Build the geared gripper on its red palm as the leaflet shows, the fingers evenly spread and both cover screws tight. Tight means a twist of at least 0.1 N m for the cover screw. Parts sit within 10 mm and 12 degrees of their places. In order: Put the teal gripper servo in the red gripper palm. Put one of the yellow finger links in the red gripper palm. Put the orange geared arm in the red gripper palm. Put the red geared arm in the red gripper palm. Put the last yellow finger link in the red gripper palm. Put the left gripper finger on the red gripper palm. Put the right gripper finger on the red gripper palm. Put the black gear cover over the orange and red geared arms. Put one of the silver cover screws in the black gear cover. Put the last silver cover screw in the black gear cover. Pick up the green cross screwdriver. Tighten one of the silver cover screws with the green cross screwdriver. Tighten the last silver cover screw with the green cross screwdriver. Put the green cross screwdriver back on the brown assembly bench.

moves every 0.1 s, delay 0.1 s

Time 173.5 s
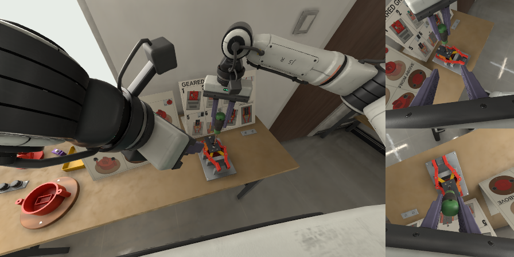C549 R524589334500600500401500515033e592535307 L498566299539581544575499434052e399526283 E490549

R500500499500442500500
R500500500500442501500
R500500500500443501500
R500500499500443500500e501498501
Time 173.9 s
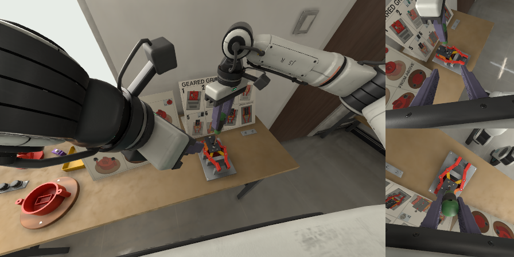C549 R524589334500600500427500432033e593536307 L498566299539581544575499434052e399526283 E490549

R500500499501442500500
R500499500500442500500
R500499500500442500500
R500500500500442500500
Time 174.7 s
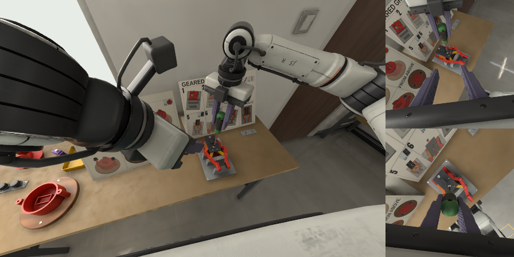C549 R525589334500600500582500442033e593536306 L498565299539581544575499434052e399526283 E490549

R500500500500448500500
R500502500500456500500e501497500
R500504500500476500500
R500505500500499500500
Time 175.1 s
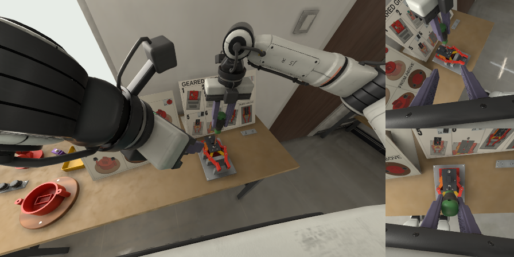C549 R525589334500600500599500510033e593536306 L498565299539581544575499434052e399525283 E490549

R500505499500525500500
R500504499500545500500
R500504500499554500500
R500504500499558500500
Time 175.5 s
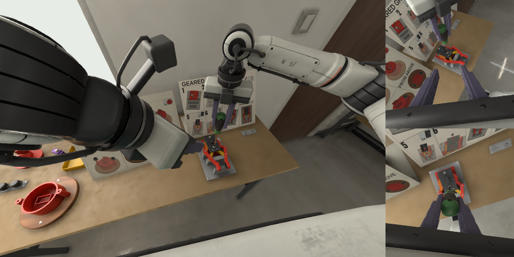C549 R525589334500600500594500466033e593536307 L498565299539581544575500434052e399525283 E490549

R500504500500559500500
R500504499500558500500
R500504500500558500500
R499504500499558500500
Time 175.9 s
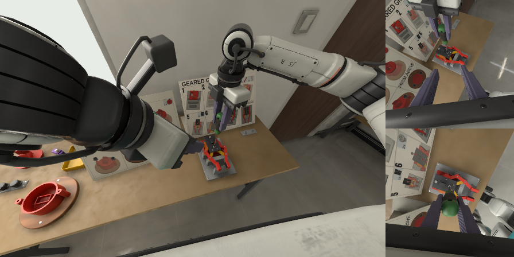C549 R524589334500600500533500406033e593536307 L498565299539581544575499434052e399525283 E490549

R500504500499558500500
R500504500500558501500
R500504500500559501500
R499504500499559500500e501497500
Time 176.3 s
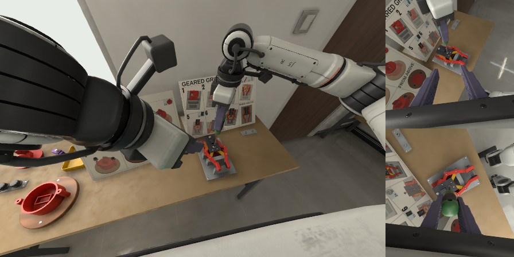C549 R524590334500600500448500414033e593537307 L498565299539581544575499434052e399525283 E490549

R499504500499558500500e502498499
R500504500500558500500
R500504500500558501500
R500504501500559501500
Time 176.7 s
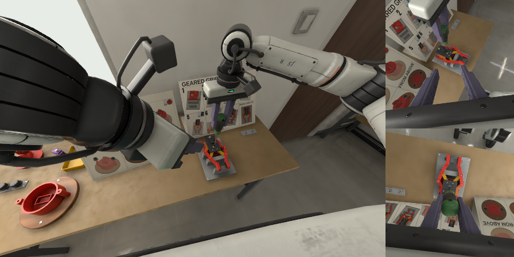C549 R524590334500600500401500486033e593536307 L498565299539581544575500434052e399525283 E490549

R500504501500559500500
R500504500500558500500
R500504500500558500500
R501504500500558501500
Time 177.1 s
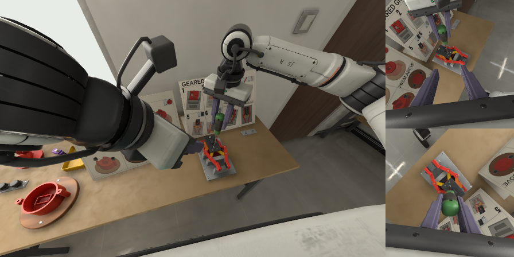C549 R524590334501600500426500568033e593536307 L498565299539581544575499434052e399525283 E490549

R501504500500553501500
R500504500500545500500
R500504500499527500500
R500504501
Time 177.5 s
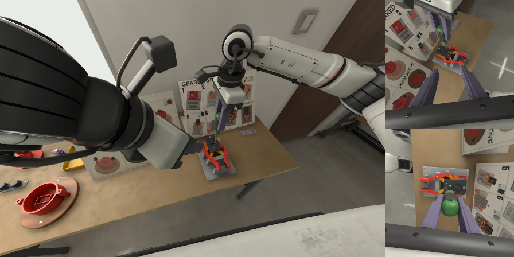C549 R525590334500600500489500599033e593537307 L498565299539581544575499434052e399525283 E490549

R500504500500502500500
hold
hold
R500501500500499501500
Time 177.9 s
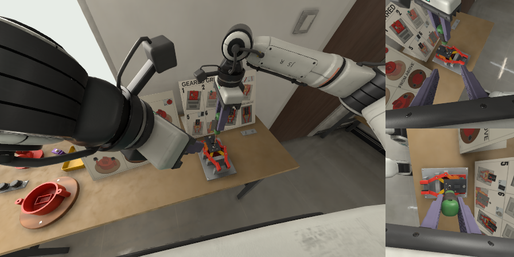C549 R525590334500600500492500600033e593537307 L498565299539581544575499434052e399525283 E490549

R500499500500494501500e503496499
R500497500500478500500
R499497500500461500500
R499498500500451500500
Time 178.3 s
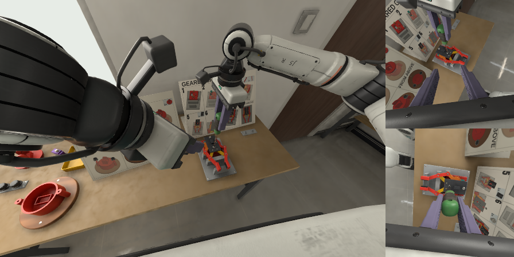C549 R525589334500600500468500595033e593535306 L498565299539581544575499434052e399525283 E490549

R500499500500448500500
R500499500500447500500
R499500500500446500500
R499500500500446500500
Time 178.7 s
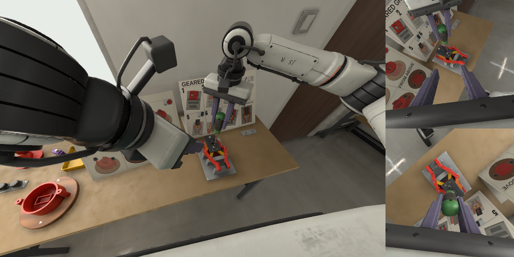C549 R524589334500600500410500543033e592536307 L498565299539581544575499434052e399525283 E490549

R500500500500446501500
R500500500500446501500
R500500499501447500500
R500500499501447500500
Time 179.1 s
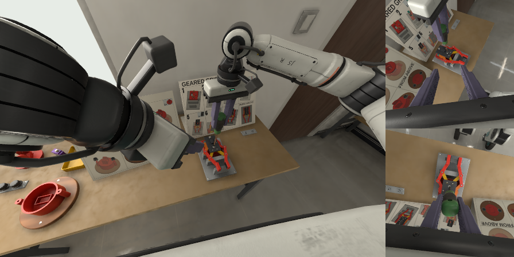C549 R524589334500600500407500462033e592537307 L498565299539581544575499434052e399525283 E490549

R500500500500446500500
R500499500500446500500e501496500
R500500500500447500500
R501500500500452500500
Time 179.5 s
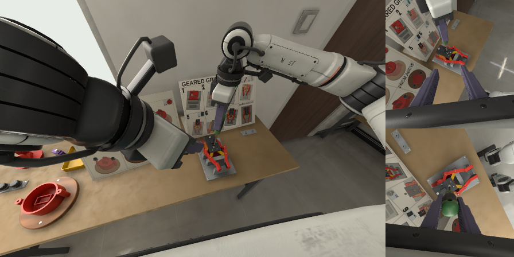C549 R524589334500600500465500406033e592536307 L498565299539581544575499434052e399525283 E490549

R501502500500460500500
R500504500500478500500
R500506500500499500500
R499504500500525500500
